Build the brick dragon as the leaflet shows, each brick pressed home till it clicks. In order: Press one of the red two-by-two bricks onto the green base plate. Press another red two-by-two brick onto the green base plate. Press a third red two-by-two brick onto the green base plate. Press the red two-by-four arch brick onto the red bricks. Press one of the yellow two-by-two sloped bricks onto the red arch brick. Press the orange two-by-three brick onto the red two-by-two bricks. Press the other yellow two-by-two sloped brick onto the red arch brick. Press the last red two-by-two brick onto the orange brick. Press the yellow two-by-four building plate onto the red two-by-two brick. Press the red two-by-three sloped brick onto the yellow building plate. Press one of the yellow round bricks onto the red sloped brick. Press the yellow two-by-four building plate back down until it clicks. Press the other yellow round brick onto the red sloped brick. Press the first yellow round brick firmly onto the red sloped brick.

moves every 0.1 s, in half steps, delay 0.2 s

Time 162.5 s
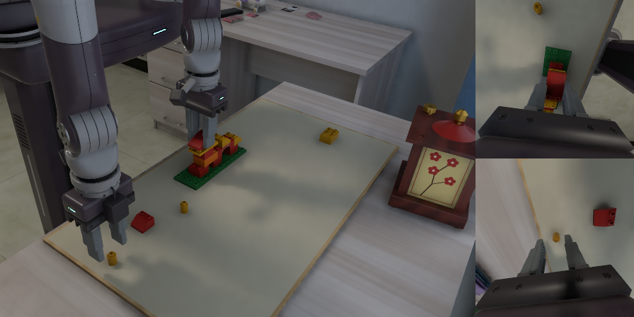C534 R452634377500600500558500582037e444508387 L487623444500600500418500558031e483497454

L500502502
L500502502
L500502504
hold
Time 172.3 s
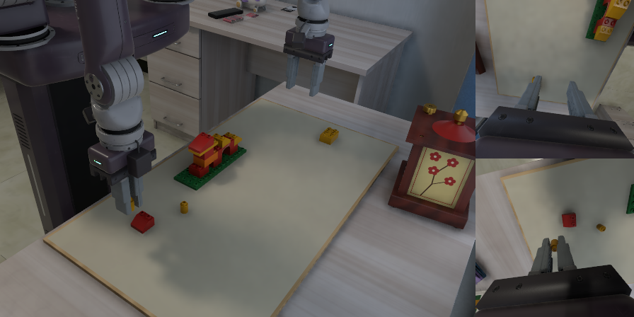C534 R462622396500600500558500581015e449497403 L542605475500600500418500558049e511487489

R533486570
R531486569
R527486571
R529486571
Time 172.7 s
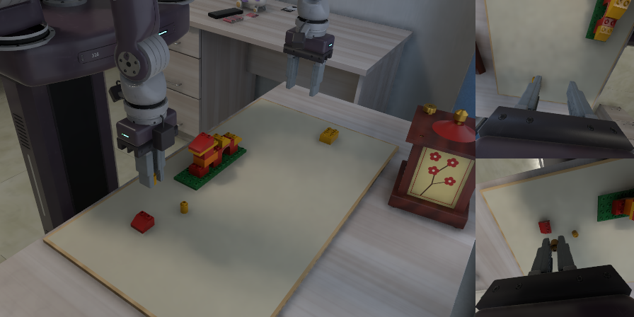C534 R468619409500600499558500581015e454494415 L542605475500600500418500558049e511487489

R533488572
R535488568
R533488566
R529488567
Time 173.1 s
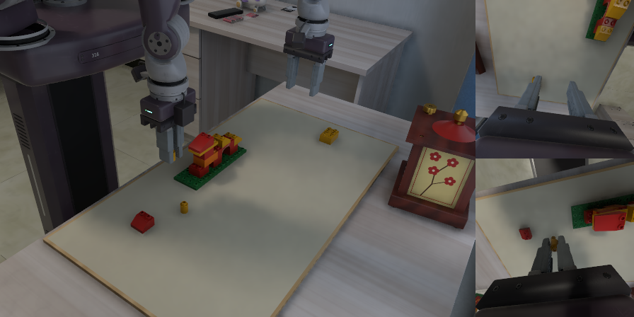C534 R477616425500600499558501581015e457492427 L542605475500600500418500558049e511487489

R527488567
R527488565
R527486563
R523490557
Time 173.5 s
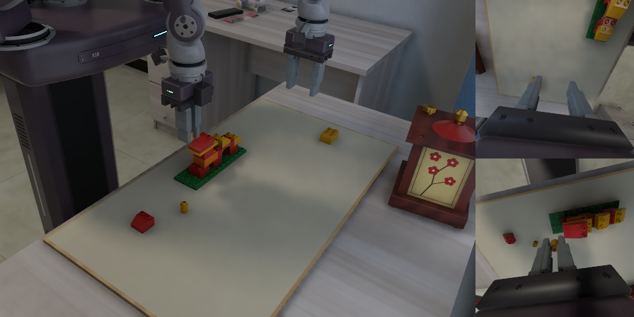C534 R483614440500600499558501581015e458491437 L542605475500600500418500558049e511487489

R518498547
R515508533
R507516520
R502518510
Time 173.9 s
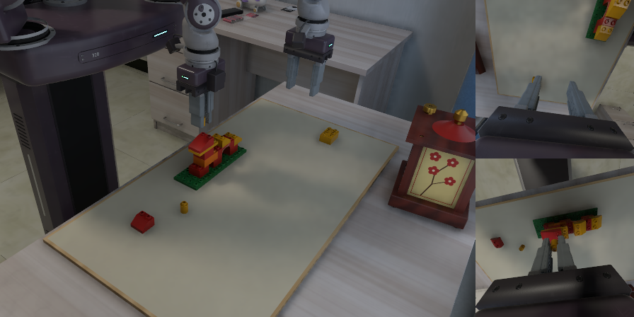C534 R487614448500600500558500581015e460492444 L542605475500600500418500558049e511487489

R500516502
R498512500
hold
R498500498
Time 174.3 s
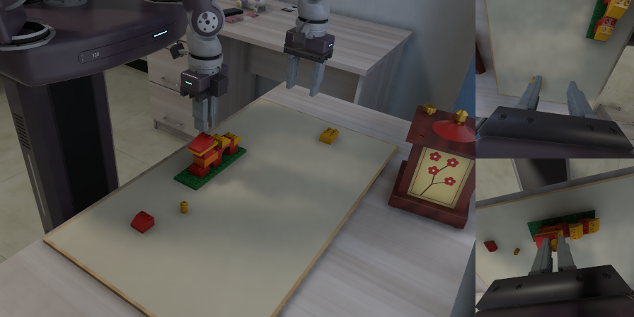C534 R488618449500600500558500581015e462496445 L542605475500600500418500558049e511487489

R498500498
hold
hold
hold
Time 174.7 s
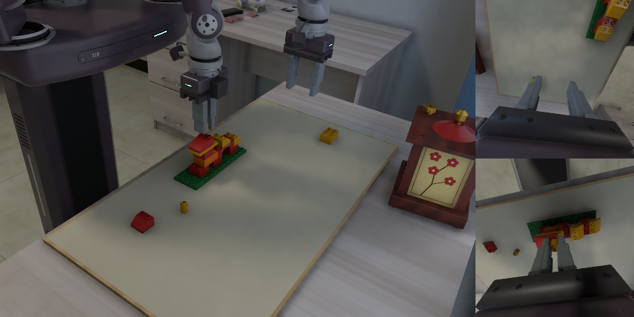C534 R488618449500600500558500582015e462496445 L542605475500600500418500558049e511487489

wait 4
R496500498
R494502498
R494502498
R494500500
R494498500
R496498498
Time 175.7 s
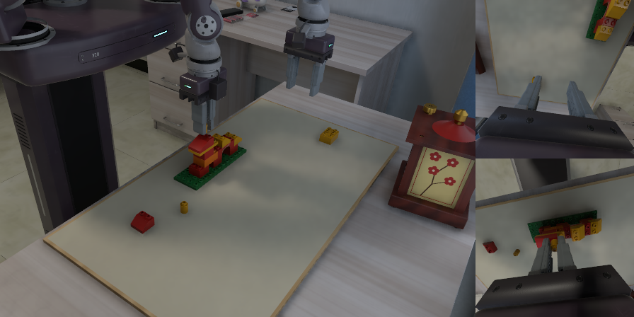C534 R487619449500600500558500582015e462496445 L542605475500600500418500558049e511487489

hold
hold
hold
hold
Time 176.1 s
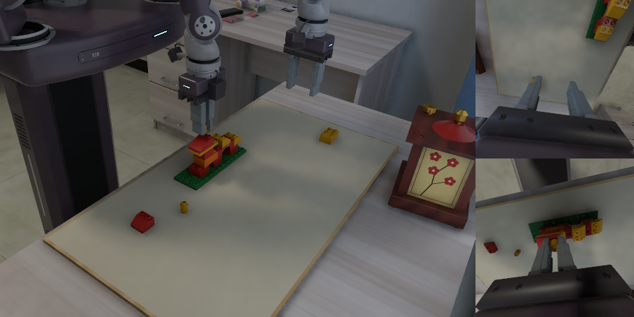C534 R487619449500600500558500582015e462496444 L542605475500600500418500558049e511487489

hold
hold
R496498500
hold
R496500500
hold
R498502500
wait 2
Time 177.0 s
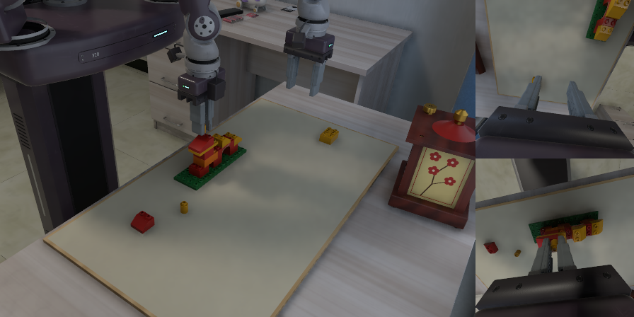C534 R487619449500600500558500582015e462496445 L542605475500600500418500558049e511487489

hold
R498502500
R498506500
R498510500
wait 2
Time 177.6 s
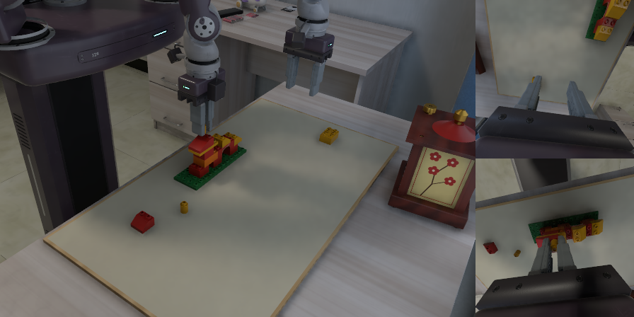C534 R487619449500600500558500582015e462497445 L542605475500600500418500558049e511487489

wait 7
R498506500
R498502500
R498500500
hold
R498498500
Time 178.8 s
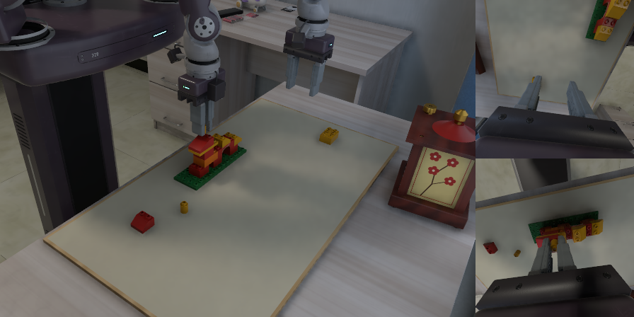C534 R487619449500600500558500582015e462496445 L542605475500600500418500558049e511487489

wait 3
R498500500
R498502500
hold
hold
R498500498
hold
hold
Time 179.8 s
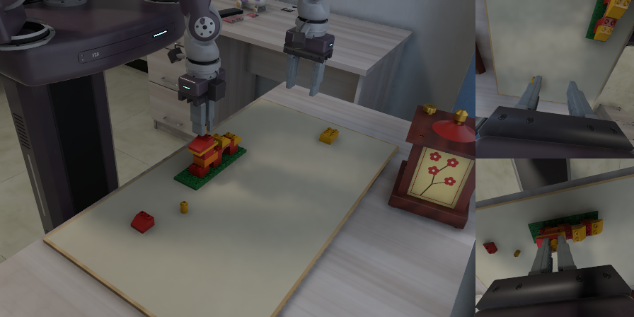C534 R487619449500600500558500582015e462496444 L542605475500600500418500558049e511487489

R500498498
hold
R498500500
hold
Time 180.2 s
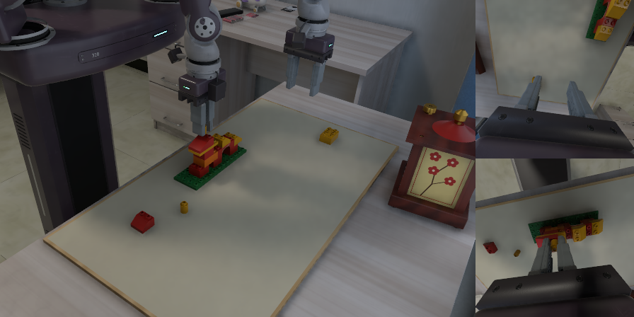C534 R487619448500600500558500581015e462496444 L542605475500600500418500558049e511487489

hold
hold
R498502500
R498504500
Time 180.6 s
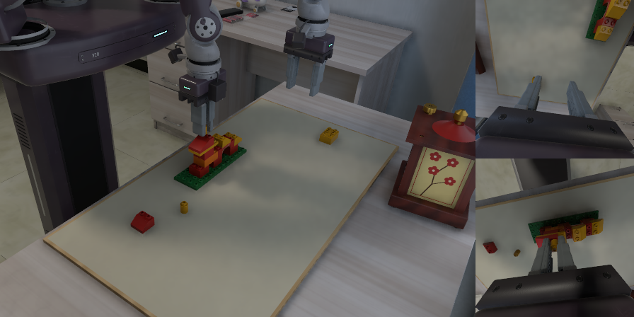C534 R487619448500600500558500582015e462497444 L542605475500600500418500558049e511487489

R498506500
hold
hold
hold
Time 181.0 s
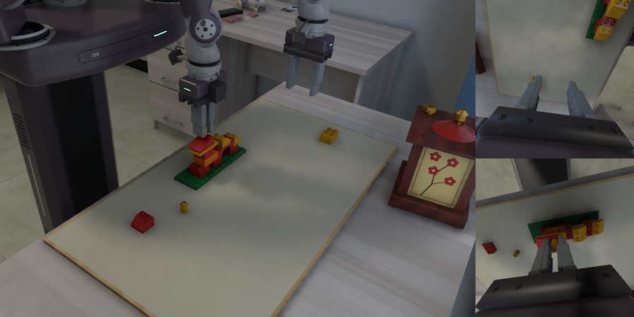C534 R487620448500600500558500582015e463497444 L542605475500600500418500558049e511487489

R498502500
R498504500
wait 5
R498504502
R500504500
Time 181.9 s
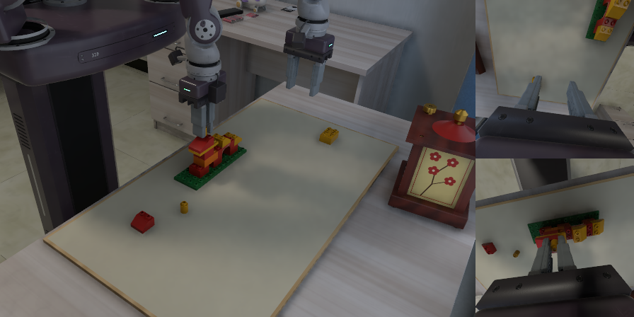C534 R487620448500600500558500581015e463497444 L542605475500600500418500558049e511487489

R500504498
R498504498
hold
R496504496
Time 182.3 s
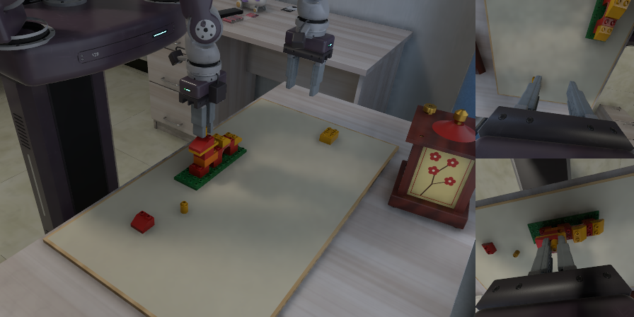C534 R487620448500600500558500581015e463497444 L542605475500600500418500558049e511487489

R494504498
hold
R494504502
R492504502
R492504504
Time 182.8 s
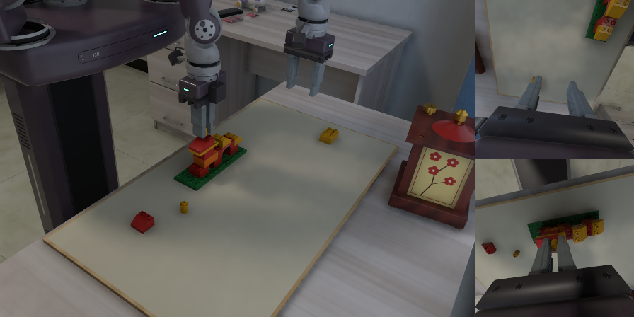C534 R487620448500600500558500582015e463497444 L542605475500600500418500558049e511487489

R494504504
R498504504
hold
R500504500
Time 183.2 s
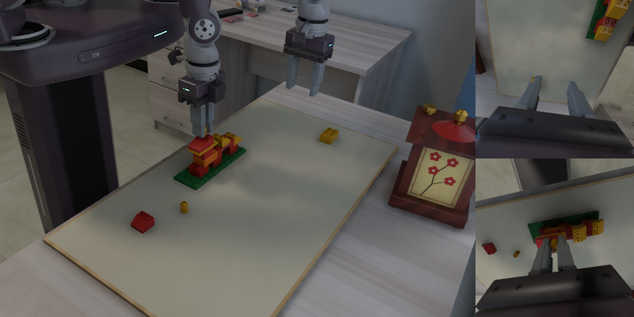C534 R487620449500600500558500581015e463497445 L542605475500600500418500558049e511487489

R502504498
R504504496
R504504496
R502504496
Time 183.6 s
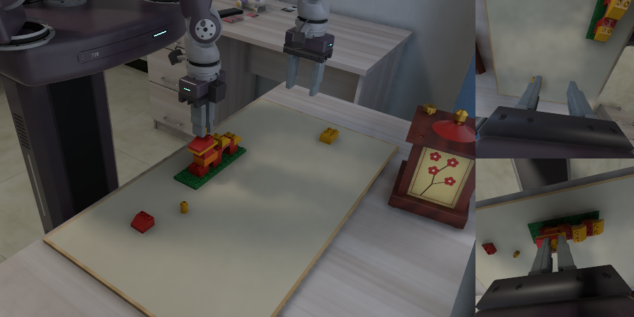C534 R487620449500600500558500582015e463498445 L542605475500600500418500558049e511487489

R500504494
R498504494
R494504496
R492504496
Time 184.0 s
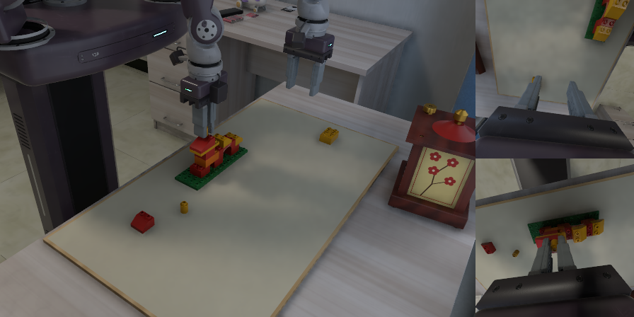C534 R488620448500600500558500581015e463498444 L542605475500600500418500558049e511487489

R490504498
R490504498
R488504499
R488504501
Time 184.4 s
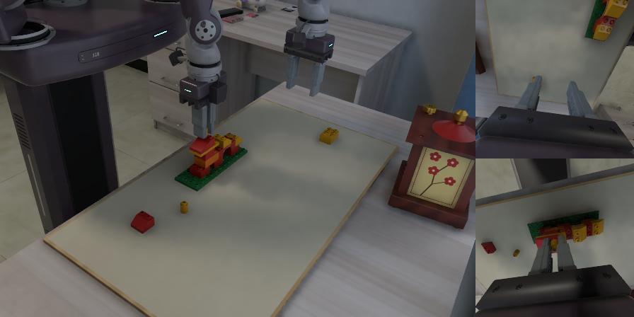C534 R487620448501600500558499581015e463497444 L542605475500600500418500558049e511487489

R488506503
R492506504
R492504504
R494504504
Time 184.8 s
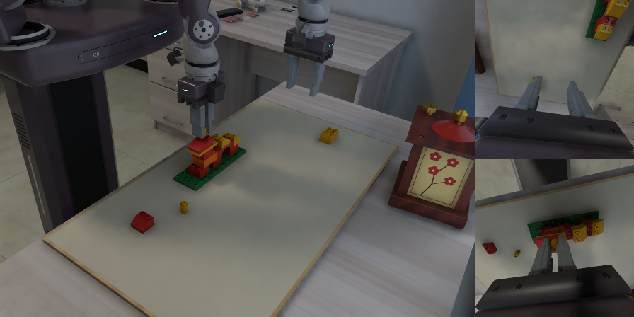C534 R487620448501600500558500581015e463497445 L542605475500600500418500558049e511487489

R498504504
R498504504
R500504504
R502504502
